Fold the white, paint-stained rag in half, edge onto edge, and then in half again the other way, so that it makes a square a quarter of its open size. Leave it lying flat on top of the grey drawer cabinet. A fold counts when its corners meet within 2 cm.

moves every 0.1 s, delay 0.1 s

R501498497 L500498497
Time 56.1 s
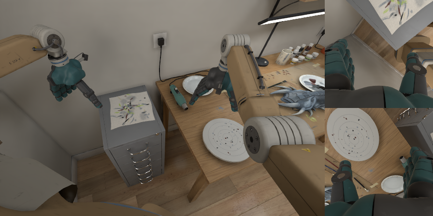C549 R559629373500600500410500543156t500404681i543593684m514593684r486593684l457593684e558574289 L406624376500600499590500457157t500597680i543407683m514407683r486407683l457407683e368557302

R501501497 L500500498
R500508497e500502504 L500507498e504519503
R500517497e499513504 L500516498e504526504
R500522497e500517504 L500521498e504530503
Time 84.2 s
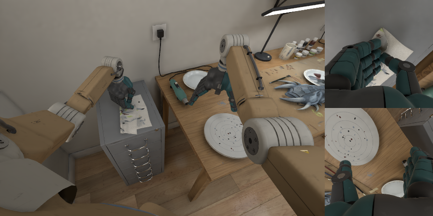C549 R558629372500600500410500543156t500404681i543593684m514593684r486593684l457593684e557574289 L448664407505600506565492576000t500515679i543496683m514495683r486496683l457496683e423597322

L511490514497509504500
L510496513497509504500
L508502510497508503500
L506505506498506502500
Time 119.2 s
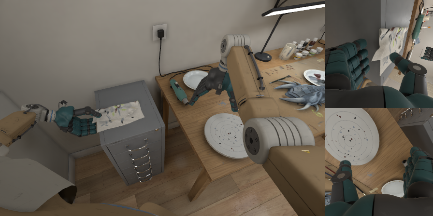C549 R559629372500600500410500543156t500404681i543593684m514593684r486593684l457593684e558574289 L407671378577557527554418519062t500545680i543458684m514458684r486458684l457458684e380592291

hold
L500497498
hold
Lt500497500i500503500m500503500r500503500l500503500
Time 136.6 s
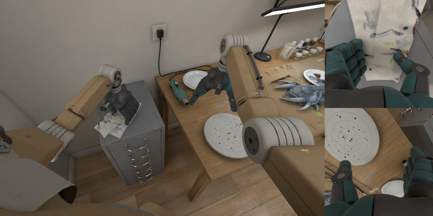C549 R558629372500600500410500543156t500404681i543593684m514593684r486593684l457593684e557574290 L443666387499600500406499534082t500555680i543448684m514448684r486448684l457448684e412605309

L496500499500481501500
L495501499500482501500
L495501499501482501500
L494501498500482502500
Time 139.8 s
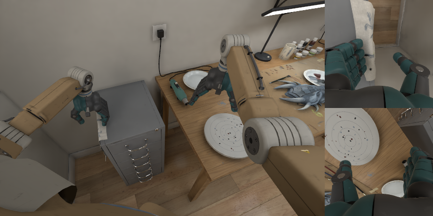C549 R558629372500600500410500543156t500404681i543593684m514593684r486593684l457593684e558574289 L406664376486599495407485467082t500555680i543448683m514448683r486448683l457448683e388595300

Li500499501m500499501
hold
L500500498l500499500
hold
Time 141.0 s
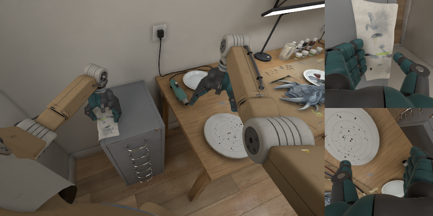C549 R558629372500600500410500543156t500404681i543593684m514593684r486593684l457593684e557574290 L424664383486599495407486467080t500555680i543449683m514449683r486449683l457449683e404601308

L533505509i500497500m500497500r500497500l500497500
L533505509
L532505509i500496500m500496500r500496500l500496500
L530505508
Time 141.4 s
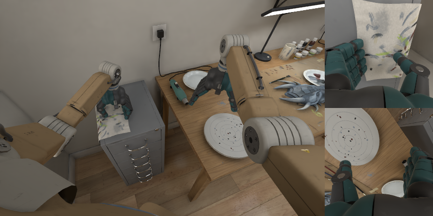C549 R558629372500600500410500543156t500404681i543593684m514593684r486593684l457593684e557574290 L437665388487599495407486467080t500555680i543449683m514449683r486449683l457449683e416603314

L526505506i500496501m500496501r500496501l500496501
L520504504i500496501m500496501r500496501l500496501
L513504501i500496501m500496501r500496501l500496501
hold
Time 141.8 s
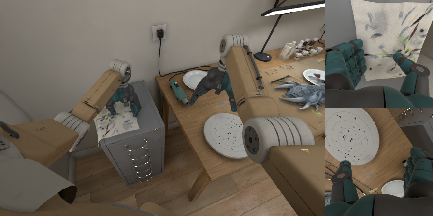C549 R558629372500600500410500543156t500404681i543593684m514593684r486593684l457593684e557574290 L446664391487599495407486467082t500555680i543448684m514448684r486448684l457448684e424604317

L502505497
hold
hold
hold
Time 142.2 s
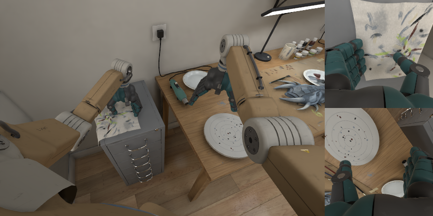C549 R558629372500600500410500543156t500404681i543593684m514593684r486593684l457593684e557574290 L446664391487599496406486467082t500555680i543447684m514447684r486447684l457447684e424604317

hold
hold
hold
hold
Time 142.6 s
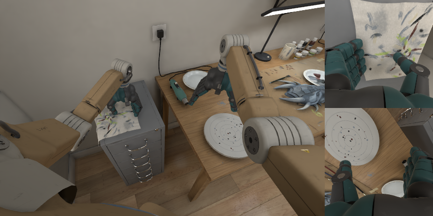C549 R558629372500600500410500543156t500404681i543593684m514593684r486593684l457593684e557574290 L446664391487599496406486467082t500555680i543447684m514447684r486447684l457447684e424604317

Li500498500m500498500
L504503498r500498500l500498500
L507502499
L508501500
L507501499
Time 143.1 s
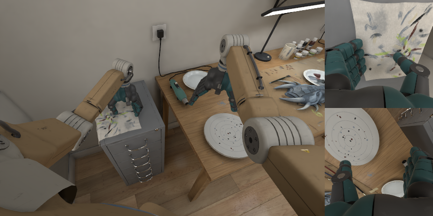C549 R558629372500600500410500543156t500404681i543593684m514593684r486593684l457593684e557574290 L448664392487599495407486467082t500555680i543447684m514447684r486447684l457447684e426603317

L504501498
hold
Li500499500m500499500r500499500l500499500
hold
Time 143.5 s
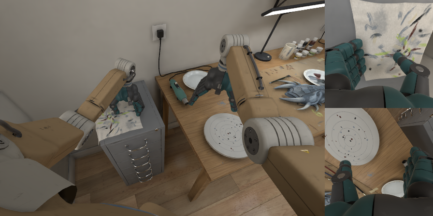C549 R558629372500600500410500543156t500404681i543593684m514593684r486593684l457593684e557574289 L449664392486599495407486467083t500555680i543447684m514447684r486447684l457447684e427603317

hold
L499487500500506500500t500495500i500505500m500505500r500505500l500505500
L497474503500514499500i500511500m500511500r500511500l500511500
L492466506500524499500i500510500m500510500r500510500l500510500
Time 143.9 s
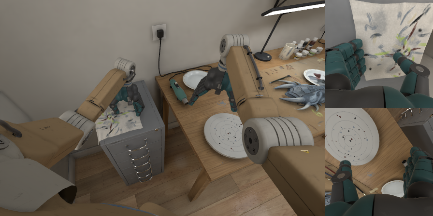C549 R558629372500600500410500543156t500404681i543593684m514593684r486593684l457593684e557574289 L448659392487599497404486477076t500553680i543451684m514451684r486451684l457451684e425602318

L488467504499532499500t500495500i500505500m500505500r500505500l500505500
L485473502500535499500t500495500i500503500m500503500r500503500l500503500
L484481500500536500500t500495500
L486487499500536501500t500497500
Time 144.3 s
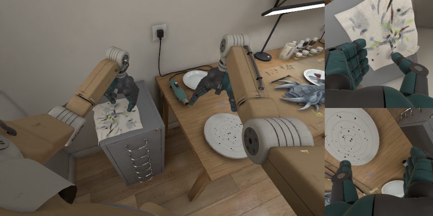C549 R558629372500600500410500543156t500404681i543593684m514593684r486593684l457593684e557575289 L442648394488599503405488528066t500548681i543457684m514457684r486457684l457457684e416599318

L488491498500535501500t500492499i500504500m500504500r500504500l500504500
L490492497500535501500t500498500i500500499m500500499r500500499l500500499
L490493496500535501500i500499500m500499500r500499500l500499500
L490494496501535501500
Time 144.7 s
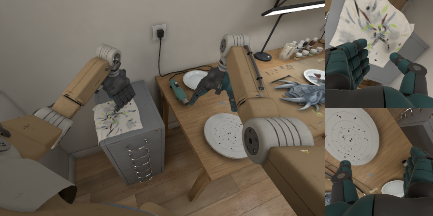C549 R558629372500600500410500543156t500404681i543593684m514593684r486593684l457593684e557574289 L438646394490599509429487569060t500545680i543459683m514459683r486459683l457459683e408598315

L489496496503535502500
L489497494504535502500
L488498493504535501500
L486499492505535500500
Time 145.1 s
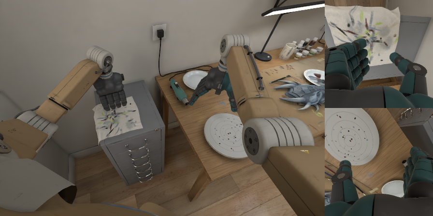C549 R558629372500600500410500543156t500404681i543593684m514593684r486593684l457593684e557574289 L433645393494598517475482595062t500545680i543457684m514457684r486457684l457457684e397596308

L484500490506535500500
L482502489506535499500
L480503488507535498500
L478504486507535496500
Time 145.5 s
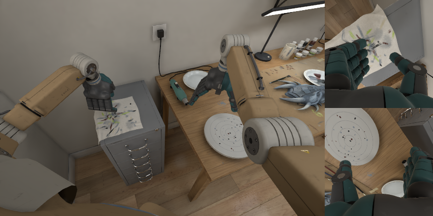C549 R558629372500600500410500543156t500404681i543593684m514593684r486593684l457593684e558574289 L425647389508596527533472590062t500545680i543457684m514457684r486457684l457457684e380586298

L477505484507535495500
L476506482507533493500
L475507480507532492500
L475508481507529491500
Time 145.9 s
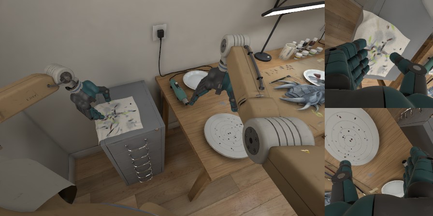C549 R558629372500600500410500543156t500404681i543593684m514593684r486593684l457593684e558574289 L417650383528592526567461564062t500545680i543457684m514457684r486457684l457457684e366571288

L476510484506526491500
L478511486505522491500
L483511488504516491500
L490506492503509494500
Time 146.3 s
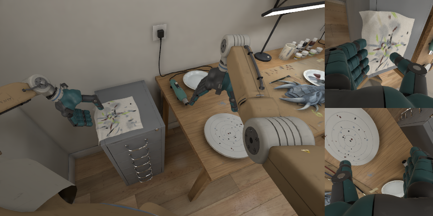C549 R559629372500600500410500543156t500404681i543593684m514593684r486593684l457593684e558574289 L407655377549585520578447533062t500545680i543457684m514457684r486457684l457457684e365571285

hold
L501498498
hold
L500498499
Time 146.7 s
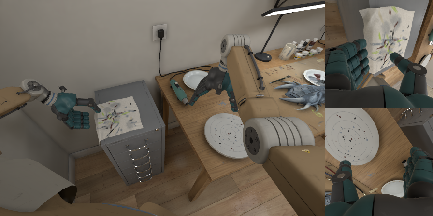C549 R559629372500600500410500543156t500404681i543593684m514593684r486593684l457593684e558574289 L406656376554582519578443528062t500545680i543457684m514457684r486457684l457457684e365572285

L497502498502500496500
L494508497504500490500
L492514496506500486500
L493517495507500484500
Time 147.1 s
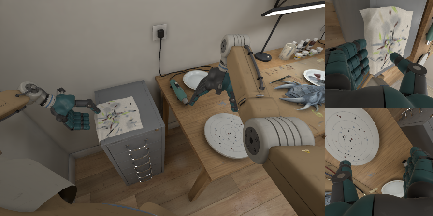C549 R559629372500600500410500543156t500404681i543593684m514593684r486593684l457593684e558574289 L404659375562576521572435525062t500545680i543457684m514457684r486457684l457457684e367577284

L494522495506500485500
L497527498505500487500
L506526500504500492500
L516519502
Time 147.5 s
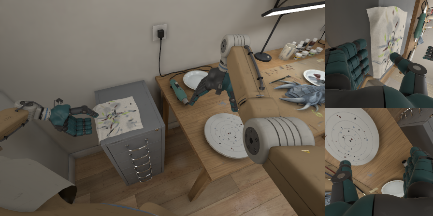C549 R559629372500600500410500543156t500404681i543593684m514593684r486593684l457593684e558574289 L402670375577558527555419519062t500545680i543457684m514457684r486457684l457457684e379591289

L520508504500499501500
L520498505
L513495502
hold
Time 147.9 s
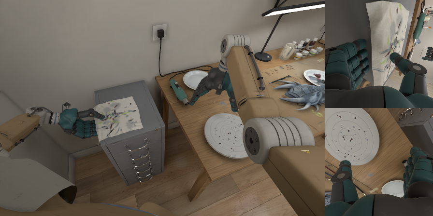C549 R559629372500600500410500543156t500404681i543593684m514593684r486593684l457593684e558574289 L410673377577558528554418519062t500545680i543457684m514457684r486457684l457457684e380593289

L501498499500500500500
hold
L501497499
hold
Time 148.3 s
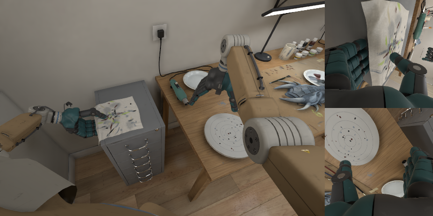C549 R558629372500600500410500543156t500404681i543593684m514593684r486593684l457593684e558574289 L411674377577558527555418519062t500545680i543457684m514457684r486457684l457457684e381593289

hold
L498494496t500495500i500505500m500505500r500505500l500505500
L494490494500501499500
L492488494t500495500i500505500m500505500r500505500l500505500
L493488495t500495500i500505500m500505500r500505500l500505500
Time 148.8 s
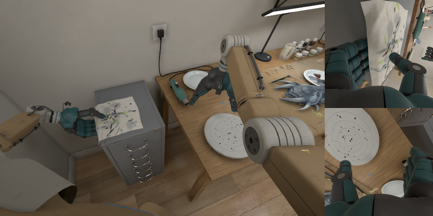C549 R558629372500600500410500543156t500404681i543593684m514593684r486593684l457593684e558574289 L409671376578557527554418519056t500542681i543461684m514461684r486461684l457461684e378592288

L494488496t500495500i500505500m500505500r500505500l500505500
L495489497t500495500i500505500m500505500r500505500l500505500
L497491498t500495500i500505500m500505500r500505500l500505500
L499494498t500494500i500505500m500505500r500505500l500505500
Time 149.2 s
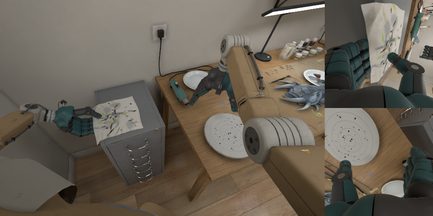C549 R559629372500600500410500543156t500404681i543593684m514593684r486593684l457593684e558574289 L406667375578557527554418519045t500538681i543467684m514467684r486467684l457467684e376589287

L500496498t500494500i500505500m500505500r500505500l500505500
L499498498t500494500i500505500m500505500r500505500l500505500
Lt500494500i500505500m500505500r500505500l500505500
Lt500495500i500505500m500505500r500505500l500505500
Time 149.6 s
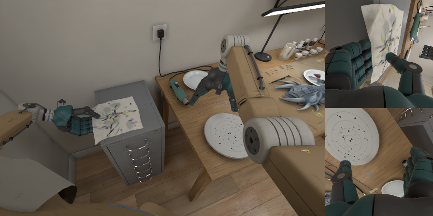C549 R559629372500600500410500543156t500404681i543593684m514593684r486593684l457593684e558574289 L405667375578557527554418519033t500532681i543473684m514473684r486473684l457473684e376589287

Lt500495500i500505500m500505500r500505500l500505500
Lt500495500i500505500m500505500r500505500l500505500
Lt500495500i500505500m500505500r500505500l500505500
Lt500495500i500505500m500505500r500505500l500505500
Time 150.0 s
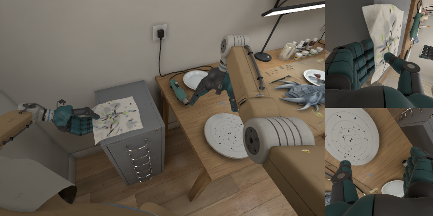C549 R559629372500600500410500543156t500404681i543593684m514593684r486593684l457593684e558574289 L405667375578557527554418519022t500526680i543479684m514479684r486479684l457479684e376589287

Lt500495500i500505500m500505500r500505500l500505500
Lt500495500i500505500m500505500r500505500l500505500
Lt500495500i500505500m500505500r500505500l500505500
Lt500495500i500505500m500505500r500505500l500505500
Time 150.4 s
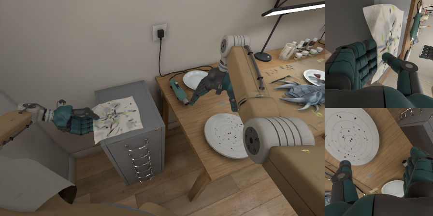C549 R559629372500600500410500543156t500404681i543593684m514593684r486593684l457593684e558574289 L405667375578557527554418519011t500521680i543485684m514485684r486485684l457485684e376589287

Lt500495500i500505500m500505500r500505500l500505500
Lt500495500i500505500m500505500r500505500l500505500
Lt500495500i500505500m500505500r500505500l500505500
Lt500495500i500505500m500505500r500505500l500505500
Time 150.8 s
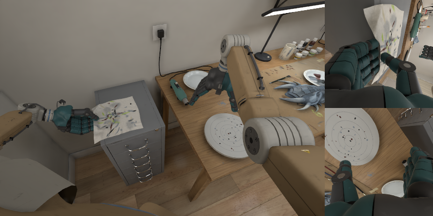C549 R559629372500600500410500543156t500404681i543593684m514593684r486593684l457593684e558574289 L405667375578557527554418519000t500516680i543491684m514491684r486491684l457491684e376589287

Lt500495500i500505500m500505500r500505500l500505500
Lt500494500
Lt500492496i500504498m500504498r500504498l500504498
Lt500482491i500509496m500509496r500509496l500508496
Lt500474486i500512494m500512494r500512494l500512494
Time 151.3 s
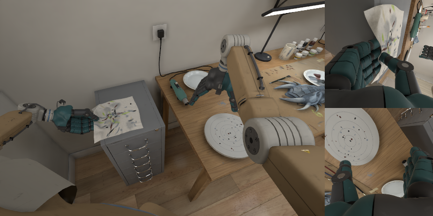C549 R559629372500600500410500543156t500404681i543593684m514593684r486593684l457593684e558574289 L405667375578557527554418519000t500514681i543494684m514494684r486494684l457494684e376589287

Li500512495m500512495r500512495l500512495
hold
hold
hold
hold
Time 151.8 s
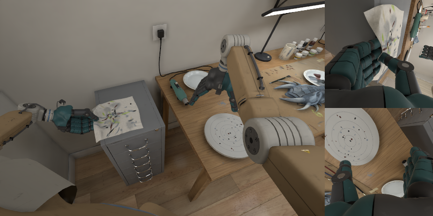C549 R559629372500600500410500543156t500404681i543593684m514593684r486593684l457593684e558574289 L405667375578557527554418519000t500514681i543495684m514495684r486495684l457495684e376589287

hold
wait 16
L504488500499500504500
L508477502498500509500
L514468504496500513500
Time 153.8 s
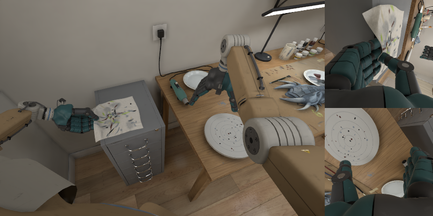C549 R559629372500600500410500543156t500404681i543593684m514593684r486593684l457593684e558574289 L407663376574562526559422520000t500514681i543495684m514495684r486495684l457495684e372584284

L520464505495500516500
L523464506494500517500
L524468507494500517500
L525472508494500516500
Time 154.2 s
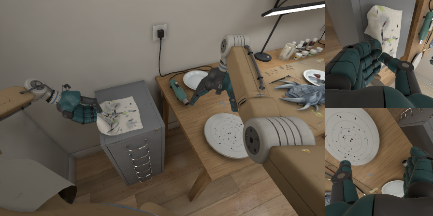C549 R559629372500600500410500543156t500404681i543593684m514593684r486593684l457593684e558574290 L416650379555581520577442526000t500514681i543495684m514495684r486495684l457495684e365570287

L525476507493500516500
L524480507493499517500
L524484508494499518500
L524489508494500517500
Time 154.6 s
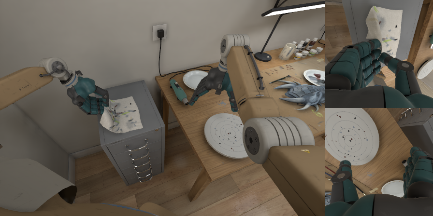C549 R558629372500600500410500543156t500404681i543593684m514593684r486593684l457593684e558574289 L426642382532594512589466531000t500514681i543495684m514495684r486495684l457495684e372574298

L524492508494500515500
L522494507495500513500
L518495504495500511500
L510497500497500507500
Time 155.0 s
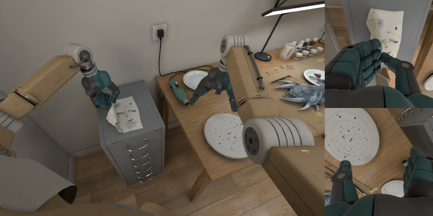C549 R558630372500600500410500543156t500404681i543593684m514593684r486593684l457593684e557574289 L434639386512599505593487533000t500514681i543495684m514495684r486495684l457495684e389587309

L504498498
hold
hold
hold
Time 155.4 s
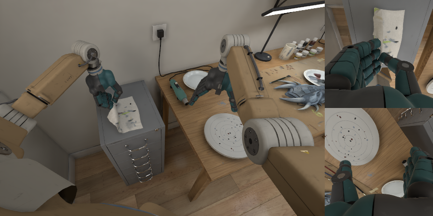C549 R558629372500600500410500543156t500404681i543593684m514593684r486593684l457593684e557575289 L435639386509599504594490533000t500514681i543495684m514495684r486495684l457495684e391588310

hold
hold
hold
hold
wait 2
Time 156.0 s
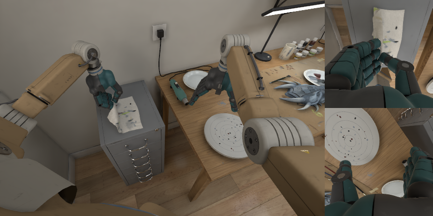C549 R558629372500600500410500543156t500404681i543593684m514593684r486593684l457593684e557574289 L435639386510599504594489533000t500514681i543495684m514495684r486495684l457495684e391588310

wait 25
L507503502498500503500
L515508505496500507500
L522513506496501510500
L523517506496501511500
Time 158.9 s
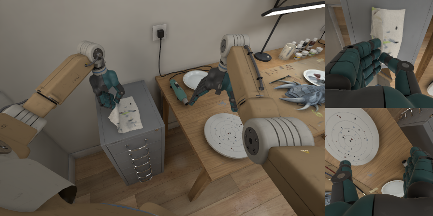C549 R558629372500600500410500543156t500404681i543593684m514593684r486593684l457593684e558574289 L439642388503600501594497533000t500514681i543495684m514495684r486495684l457495684e404595315

L523520505497500510500
L522521505498500508500
L519520504499500506500
L516516503499500505500
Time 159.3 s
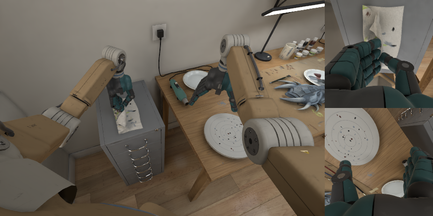C549 R558629372500600500410500543156t500404681i543593684m514593684r486593684l457593684e557575289 L449653391490599495594511533000t500514681i543495684m514495684r486495684l457495684e422601318

L509508500
hold
L500498498
hold
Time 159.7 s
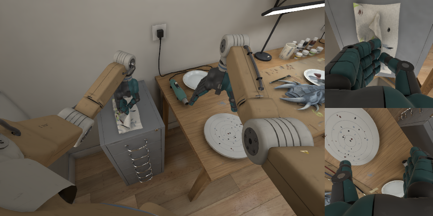C549 R558629372500600500410500543156t500404681i543593684m514593684r486593684l457593684e557575289 L451656391487599495594514532000t500514681i543495684m514495684r486495684l457495684e426602318

hold
L501498499
hold
hold
